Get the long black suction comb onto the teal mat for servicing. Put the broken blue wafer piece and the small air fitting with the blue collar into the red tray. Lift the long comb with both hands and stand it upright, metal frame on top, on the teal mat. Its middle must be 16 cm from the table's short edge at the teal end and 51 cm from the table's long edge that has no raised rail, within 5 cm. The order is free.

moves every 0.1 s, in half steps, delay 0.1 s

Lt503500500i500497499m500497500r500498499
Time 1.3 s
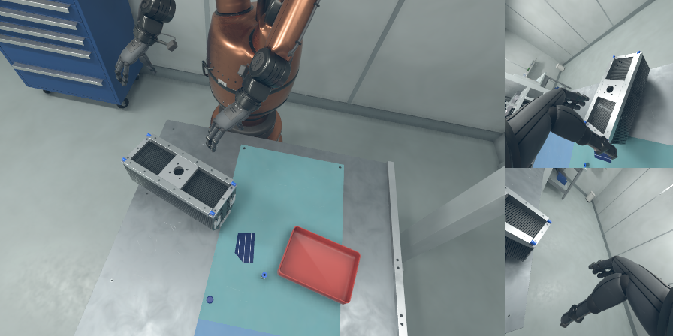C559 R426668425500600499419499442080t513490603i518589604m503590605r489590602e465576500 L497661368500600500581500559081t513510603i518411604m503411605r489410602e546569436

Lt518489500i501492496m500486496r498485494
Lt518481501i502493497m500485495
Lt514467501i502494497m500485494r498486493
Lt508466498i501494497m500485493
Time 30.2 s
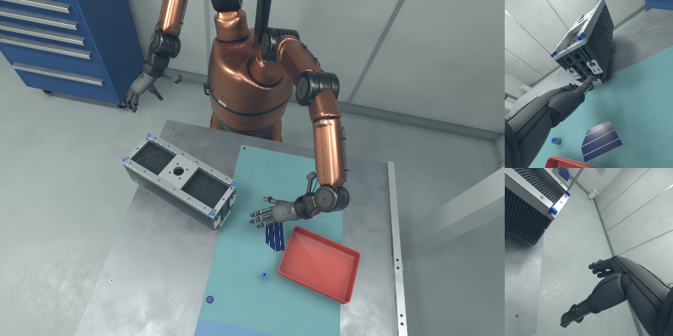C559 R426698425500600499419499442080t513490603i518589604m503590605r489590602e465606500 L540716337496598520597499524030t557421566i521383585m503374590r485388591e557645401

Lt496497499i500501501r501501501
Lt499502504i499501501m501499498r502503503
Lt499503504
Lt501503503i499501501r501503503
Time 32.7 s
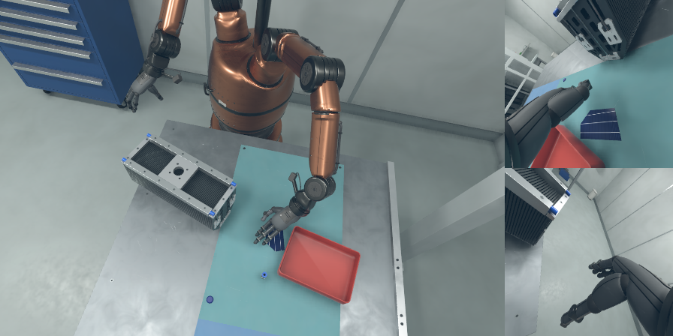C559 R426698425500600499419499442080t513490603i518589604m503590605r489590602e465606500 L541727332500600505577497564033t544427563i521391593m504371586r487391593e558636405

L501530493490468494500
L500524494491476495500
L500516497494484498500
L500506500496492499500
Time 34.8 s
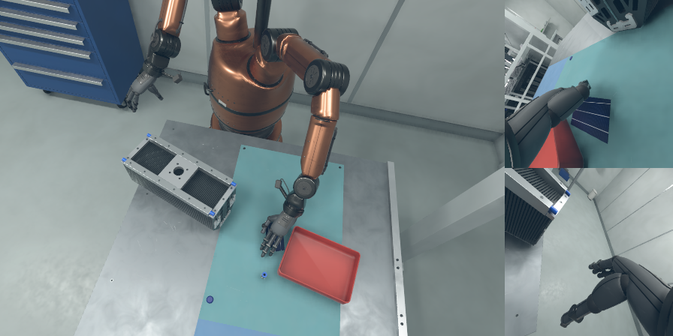C559 R426698425500600499419499442080t513490603i518589604m503590605r489590602e465606500 L542738330504600495557502582034t544426563i520389592m504371586r487391593e562639405

Li499505504r501502502
L502508501i499503502
L505508507507500498500i500498498
L507508514510500501500i501495495r501500499
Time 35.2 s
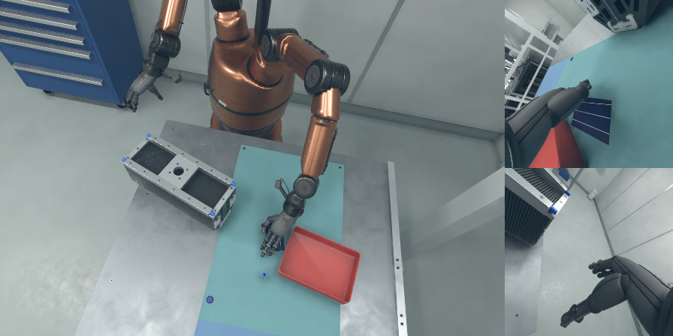C559 R426698425500600499419499442080t513490603i518589604m503590605r489590602e465606500 L542738330504600495557502582033t544427563i520391593m504371586r487392595e562639405

L512506526509500502500i501495495r501498498
L517504538509500502500i502495495r501498497
L520502547i502495495r501502500
L519502548i502495495r500505503
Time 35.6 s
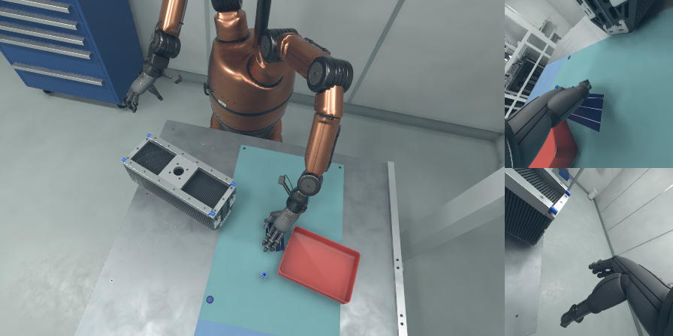C559 R426698425500600499419499442080t513490603i518589604m503590605r489590602e465606500 L545738335502600500557499582035t544427563i521387589m504371586r488387590e564637407

L520502547r499510507
L520500547i500501501r498509507
L520500547i499505505r498507506
L522504548i498506505r499507506
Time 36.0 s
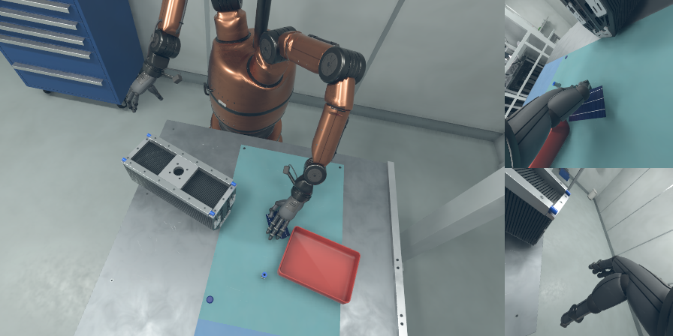C559 R426698425500600499419499442080t513490603i518589604m503590605r489590602e465606500 L549738345502600500557499582036t544427563i522385588m504371586r486390592e572634412

L522504548i499504504r502508506
L521504550r504511507
L521504550r506512507
L520504547i500504503r507510505
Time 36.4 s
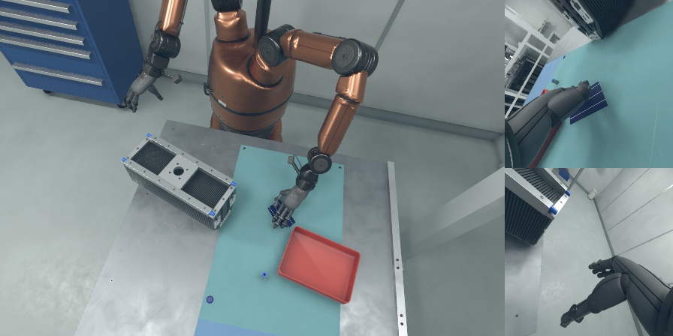C559 R426698425500600499419500442080t513490603i518589604m503590605r489590602e465606500 L553738355502600499557499582034t544427563i521389591m504371586r486390593e581632419

L515498537504502501500i499505503r506508504
L509492526504504501500i499505503r503507503
L502474510509512502500r499505502e445456487
L495452496510520506500i500499499r494499500e417444476
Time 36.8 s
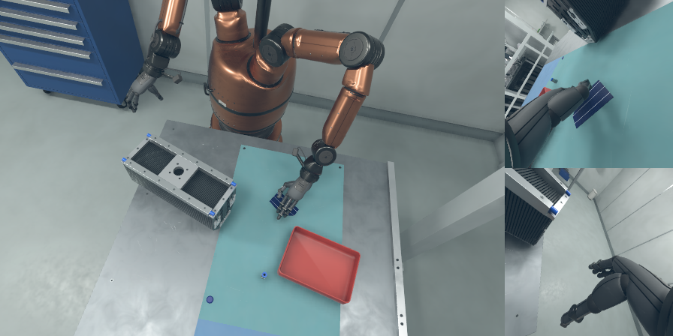C559 R426698425500600499419499442080t513490603i518589604m503590605r489590602e465606500 L556736361501600501559498581032t544427563i520394595m504371586r492397596e586630424

L487432481510524506500i501497498r493495497e426454481
L486436480512526508500r496494497e450474488
L489452482510520506500r500496498
L492470488507512504500i500499499
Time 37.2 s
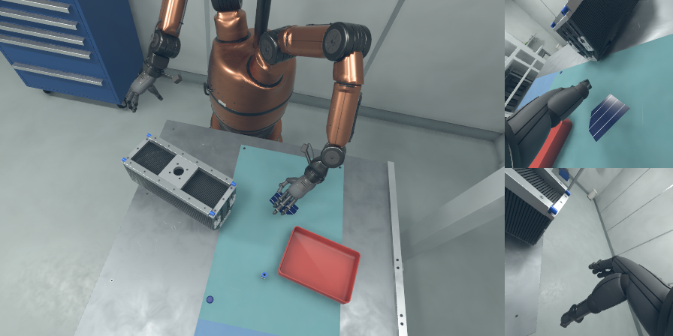C559 R426698425500600499419499442080t513490603i518589604m503590605r489590602e465606500 L553723358496600509573496568033t544427563i521392593m504371586r486393594e572621421

L495486493504506501500
Li500499500
hold
hold
